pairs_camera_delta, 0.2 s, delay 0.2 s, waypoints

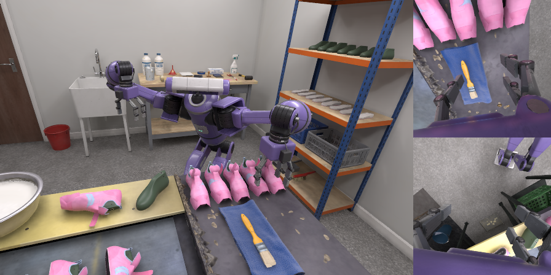R -410 -112 1177, -5 89 45, 89 24 -38, 128. L 232 154 810, -5 89 45, 95 -9 29, 90. Camera 663, 5 -89 -45

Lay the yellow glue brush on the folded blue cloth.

R: position x=+0 y=+0 z=+0 rotation rx=+0.1 ry=-0.1 rz=+0.0 | L: position x=+7 y=-6 z=+2 rotation rx=+0.5 ry=+0.0 rz=-0.1
